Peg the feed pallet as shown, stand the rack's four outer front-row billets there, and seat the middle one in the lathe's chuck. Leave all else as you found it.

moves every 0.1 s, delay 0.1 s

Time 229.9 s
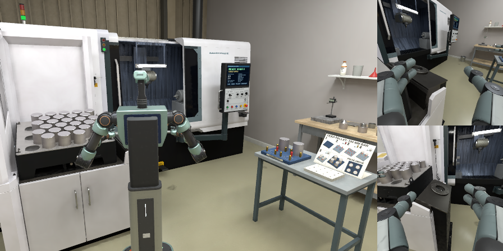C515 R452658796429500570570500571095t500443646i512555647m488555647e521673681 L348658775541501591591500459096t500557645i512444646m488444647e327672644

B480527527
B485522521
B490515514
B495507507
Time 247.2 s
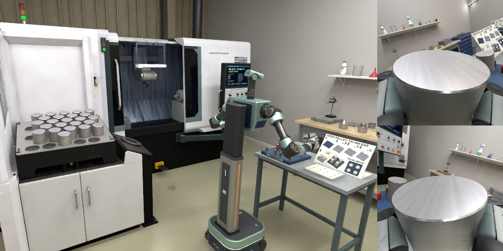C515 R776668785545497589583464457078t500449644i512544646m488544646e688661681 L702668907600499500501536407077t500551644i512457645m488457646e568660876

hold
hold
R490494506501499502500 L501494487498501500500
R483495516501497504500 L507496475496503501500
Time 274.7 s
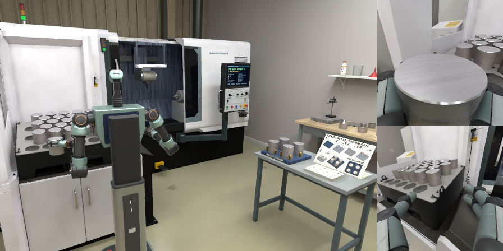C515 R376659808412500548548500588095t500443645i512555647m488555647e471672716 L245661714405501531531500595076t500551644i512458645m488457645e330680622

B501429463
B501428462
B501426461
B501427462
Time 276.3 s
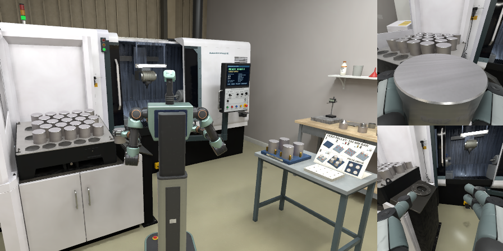C515 R498659836430500571571500570095t500443645i512555647m488555647e565673719 L346661785418501557557499582076t500551644i512458645m488457645e402680674

B518487495
B524482494
B530477492
B535473490
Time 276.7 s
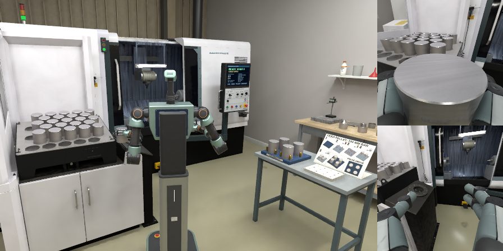C515 R504659844431500573573500569095t500443645i512555647m488555647e568673726 L350661795419501559559499581076t500551644i512458645m488457645e405680682

B540469489
B545466488
B549462487
B551461485
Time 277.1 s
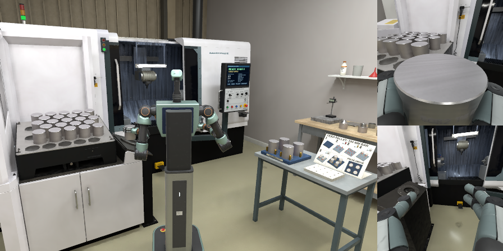C515 R519659861434500575575500566095t500443645i512555647m488555647e579673740 L364661817421501561561499579076t500551644i512458645m488457645e414680702

B555457484
B557456484
B559454484
B561453483
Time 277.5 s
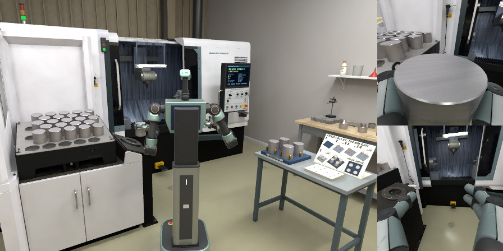C515 R540659885437500578578500563095t500443645i512555647m488555647e594673760 L384661848424501565565499576076t500551644i512458645m488457645e428680728

B561453483
B560454484
B560454484
B557456484
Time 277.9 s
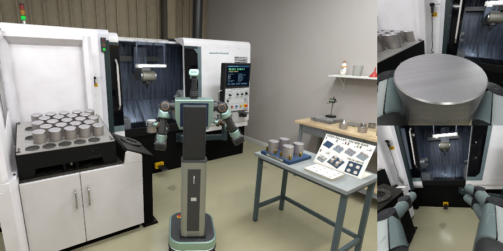C515 R565659909441500580580500559095t500443645i512555647m488555647e613673782 L407661879427501568568499573076t500551644i512458645m488457645e445680758

B554458485
B552459485
B548463487
B545466488
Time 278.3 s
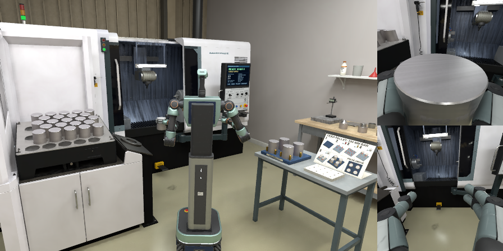C515 R588659929444500583583500556095t500443645i512555647m488555647e631672800 L429661907430501571571499570076t500551644i512458645m488457645e462680784

B541469489
B535474490
L500493495 B530477491
B524482493
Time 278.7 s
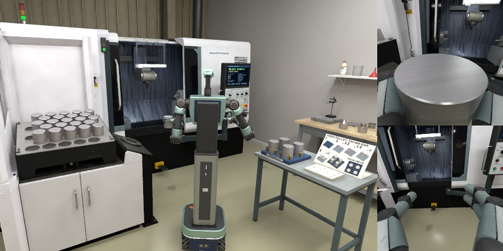C515 R605659944447500585585500553095t500443645i512555647m488555647e644672814 L445661926432501573573499568076t500551644i512458645m488457645e475680803

B518486495
B511492497
B505496499
B504500500
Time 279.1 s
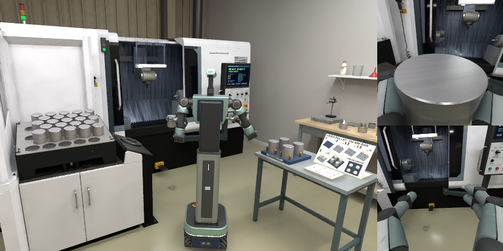C515 R612659949448500585585500552095t500443645i512555647m488555647e651672820 L452661933433501574574499567076t500551644i512458645m488457645e482680812

B510503500
B519507500
B527509501
B535512501
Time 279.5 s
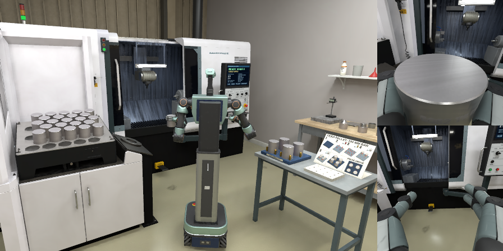C515 R610659952448499585585500552095t500443645i512555647m488555647e650673824 L450661936433500574574499567076t500551644i512458645m488457645e481680816

B542514501
B548516500
B555518501
B559520501
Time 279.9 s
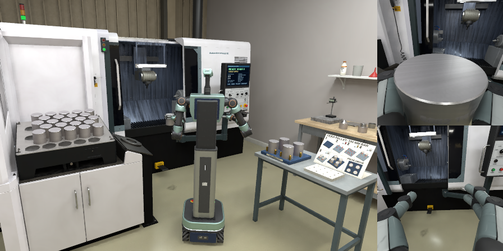C515 R605659972448500585585500552095t500443645i512555647m488555647e645673841 L445661956433501574574499567076t500551644i512458645m488457645e476680833

B564522501
B566523501
B569523501
B572524501
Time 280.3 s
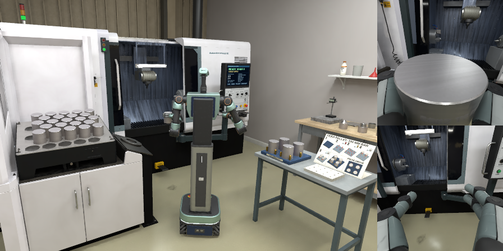C515 R597659999447500585585500553095t500443645i512555647m488555647e637673867 L437662982433501574574499567076t500551644i512458645m488457645e469680858

B572524501
B571525501
B569524501
B567523501
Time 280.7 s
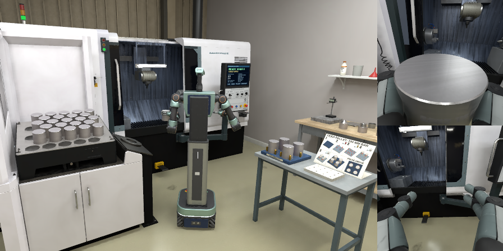C515 R588659999447500585585500553095t500443645i512555647m488555647e629673897 L428662999433501574574499567076t500551644i512458645m488457645e460680887

B565522501
B560520501
B556519501
B549516501
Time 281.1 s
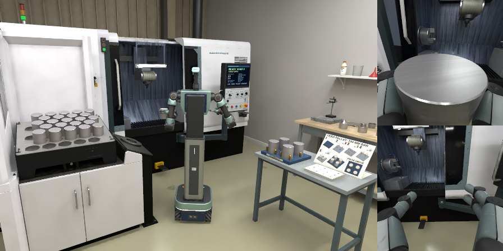C515 R580659999447500585585500553095t500443645i512555647m488555647e621672924 L420662999432501574574499568076t500551644i512458645m488457645e452680914

L503491494499500499500 B544515501
B535512500
B528510500
B520507500
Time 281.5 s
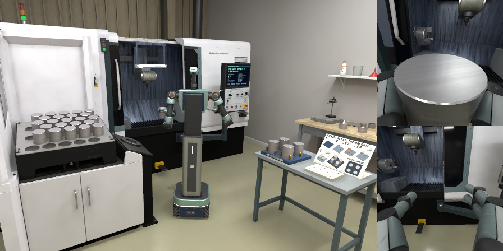C515 R574659999447500585585500553095t500443645i512555647m488555647e616672943 L414662999432501574574500568076t500551644i512458645m488457645e447680932

B513504501
B506502500
B504504500
L503491496 B508509500
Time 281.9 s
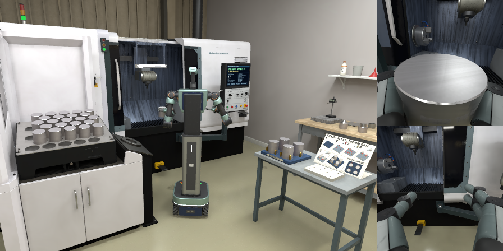C515 R573659999447500585585500553095t500443645i512555647m488555647e614672949 L413662999432501574574500568076t500551644i512458645m488457645e445680938

B515515500
B521521500
B527527500
B533532500
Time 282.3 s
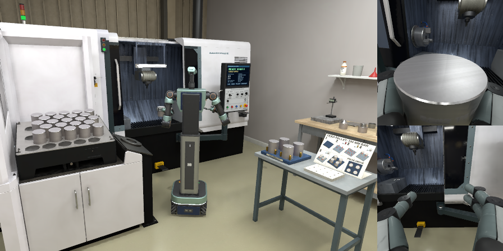C515 R567659999447499585585500553095t500443645i512555647m488555647e608673955 L407661999432500573573500568076t500551644i512458645m488457645e440680944

B538536500
B541540501
B544544501
B547547500
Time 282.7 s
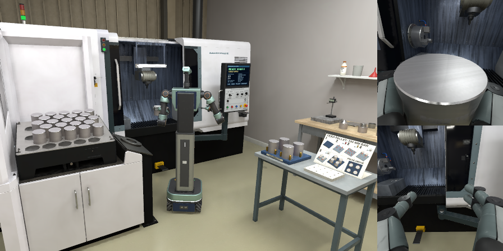C515 R552659999447500585585500553095t500443645i512555647m488555647e595673970 L392661999432500573573500568076t500551644i512458645m488457645e426680959

B551550500
B553551501
B555553501
B555554500
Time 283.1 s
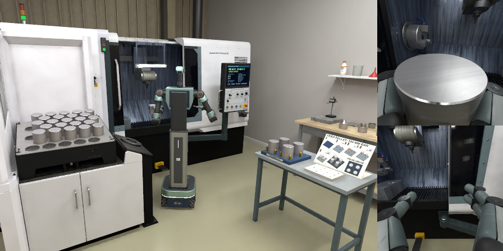C515 R532659999446500584584500554095t500443645i512555647m488555647e576673991 L372661999432500573573499568076t500551644i512458645m488457645e407680980

B553553500
B554553500
B552551501
B550549501
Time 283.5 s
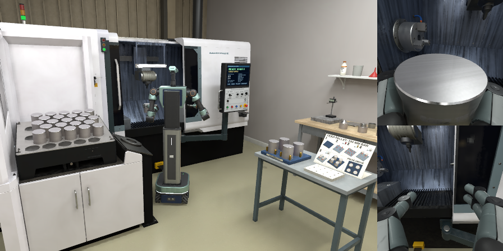C515 R511659999446500584584500554095t500443645i512555647m488555647e555673999 L351661999432501573573499568076t500551644i512458645m488457645e386680999

B546546501
B543542500
B538538500
B534534500
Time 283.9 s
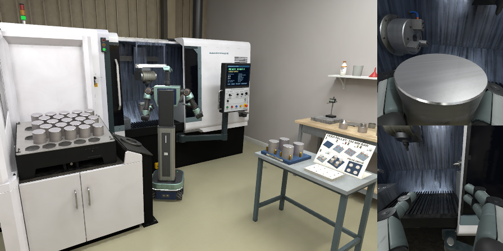C515 R492659999446500584584500554095t500443645i512555647m488555647e536673999 L332662999432501573573499568076t500551644i512458645m488457645e367680999

B529528500
B524523500
B519518500
B512512500
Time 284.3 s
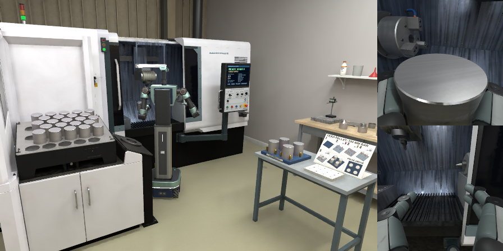C515 R482659999446500584584500554095t500443645i512555647m488555647e525672999 L322662999432501573573500568076t500551644i512458645m488457645e356680999

B506506500
hold
hold
hold
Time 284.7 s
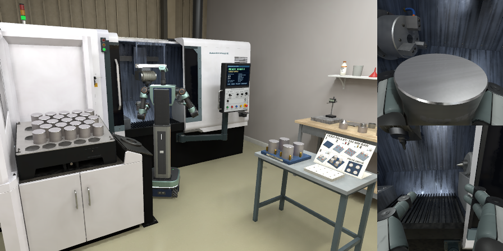C515 R480659999446500584584500554095t500443645i512555647m488555647e522672999 L320661999432501573573499568076t500551644i512458645m488457645e353680999

hold
hold
hold
hold
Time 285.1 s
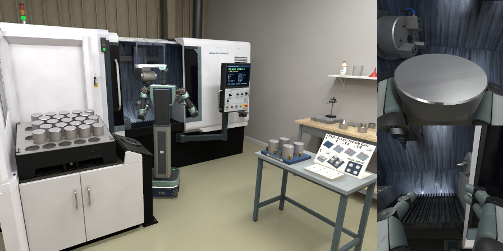C515 R480659999446500584584500554095t500443645i512555647m488555647e521673999 L320661999432501573573500568076t500551644i512458645m488457645e353680999

hold
hold
hold
L498494503496501501500
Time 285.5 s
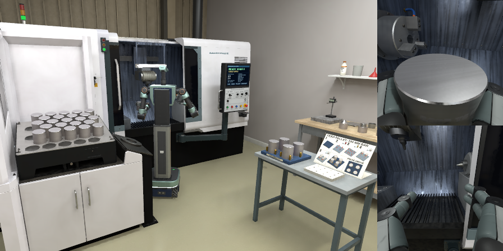C515 R480659999446500584584500554095t500443645i512555647m488555647e521673999 L320661999432500573573499568076t500551644i512458645m488457645e352680999

L493493510492502504500
L488492517489502508500
L484491520487503511500
L483491523486503513500
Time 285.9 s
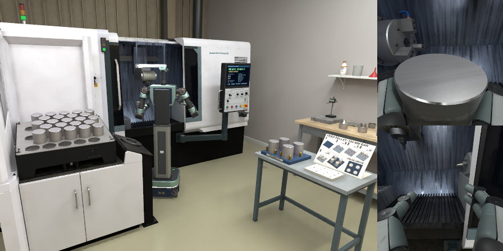C515 R480659999446500584584500554095t500443645i512555647m488555647e521673999 L316661999434501575574513566076t500551644i512458645m488458645e345680999

L482489523486503513500
L483489523486504512500
L484489523485504512500
L484489523485504513500
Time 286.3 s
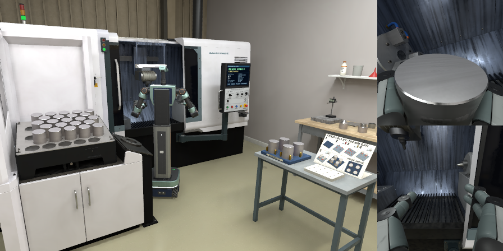C515 R480659999446500584584500554095t500443645i512555647m488555647e521673999 L308660999437502578572539557076t500551644i512458645m488458645e331676999

L484489522485503513500
L483488522485503514500
L484489523484504514500
L484489523484504514500
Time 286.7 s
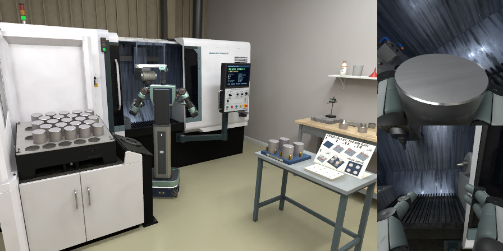C515 R480659999446500584584500554095t500443645i512555647m488555647e522672999 L300659999440505580565562545076t500552644i512458645m488458645e323672999

L484490523485504513500
L483489522485504513500
L483488522484504514500
L483487522484504514500
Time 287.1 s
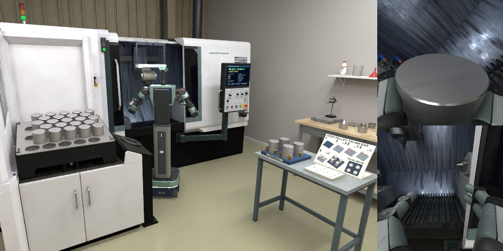C515 R480659999446500584584500554095t500443645i512555647m488555647e522672999 L292658999443509582553580529076t500552644i512459645m488459645e318668999

L483488523484504514500
L484487523484504515500
L485487523484504515500
L485486522484504515500
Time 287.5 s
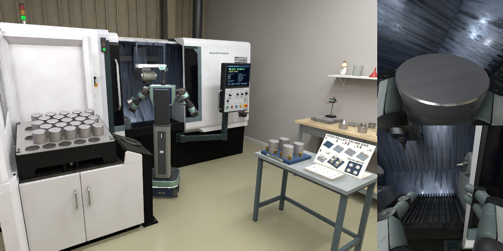C515 R480659999446500584584500554095t500443645i512555647m488555647e522672999 L284658999445513583537592510076t500553644i512459645m488459646e317664999

L485487522484504515500
L485487521485504514500
L485487519486503513500
L483487512488503512500
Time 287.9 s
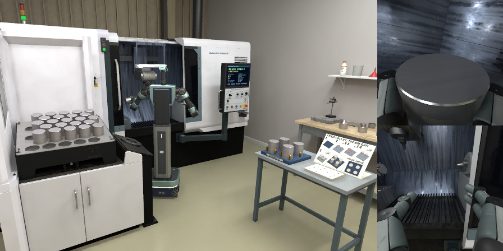C515 R480659999446500584584500554095t500443645i512555647m488555647e522672999 L276657999446518582520598491076t500553644i512460645m488460646e319660999

L482487504490502509500
L481488494493501506500
L481487489495501504500
L484489486
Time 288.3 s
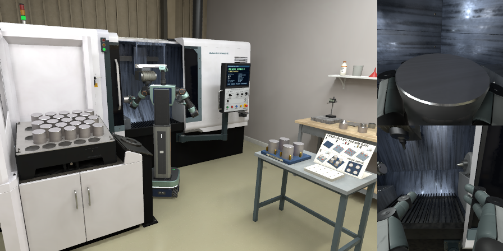C515 R479659999446500584584500554095t500443645i512555647m488555647e522672999 L267656999446520582509598482076t500553644i512460645m488460646e317656999

L488490487
L496491491
L502490495497500502500
hold
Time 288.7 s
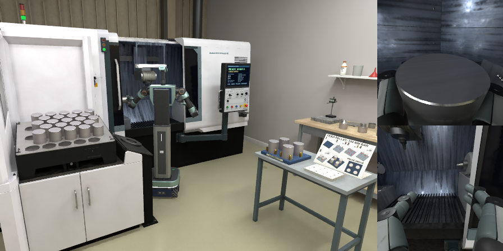C515 R479659999446500584584500554095t500443645i512555647m488555647e522672999 L262657999447520582509598482076t500553644i512460645m488460646e313654999

hold
L504489496497500502500
hold
L503489496496500502500
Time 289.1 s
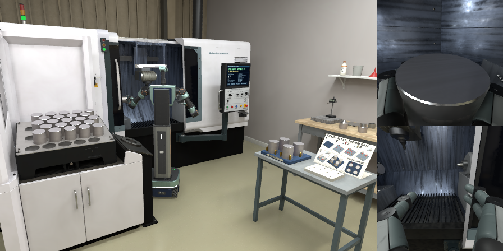C515 R480659999446500584584500554095t500443645i512555647m488555647e522672999 L262656999446520582508598481076t500553644i512460645m488460646e313654999

L503487496497499502500
L503485496498499501500
L502485495499500500500
L501486493
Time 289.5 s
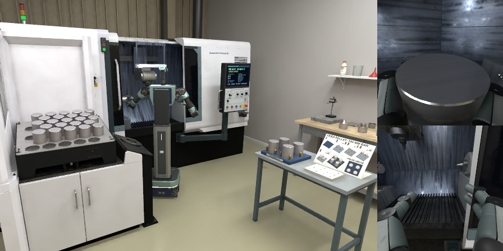C515 R479659999446500584584500554095t500443645i512555647m488555647e522672999 L261656999446520582508598481076t500553644i512460645m488460646e313654999

L499488492
L499489493
L500490494
L501489494
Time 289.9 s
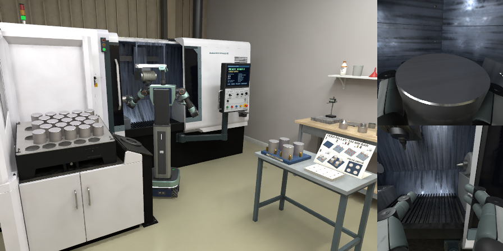C515 R479659999446500584584500554095t500443645i512555647m488555647e522672999 L259655999446520582509598482076t500553644i512460645m488460646e311653999

L500489493
L500488493
L500489492
L500489493
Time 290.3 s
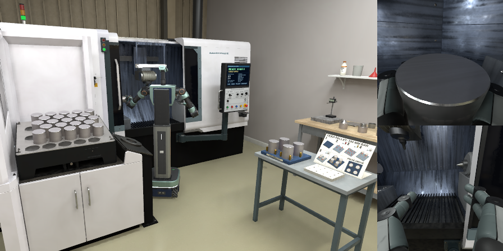C515 R479659999446500584584500554095t500443645i512555647m488555647e522672999 L258655999446520582509598482076t500553644i512460645m488460646e309652999

L499490493
L497490492
L496490491
L494489490
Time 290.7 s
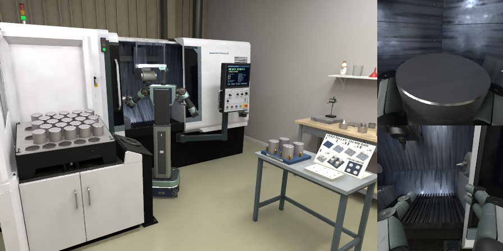C515 R480659999446500584584500554095t500443645i512555647m488555647e522672999 L257655999446519582508598482076t500553644i512460645m488460646e309652999

L492489489
L502492494497500501500 B500500500
L502490494
hold
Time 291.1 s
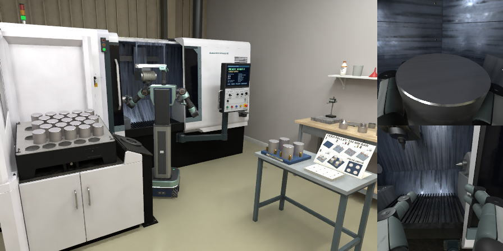C515 R480659999446500584584500554095t500443645i512555647m488555647e522672999 L257655999445519582507598482076t500553643i512460645m488460646e308652999

hold
hold
hold
L504488496497500500500
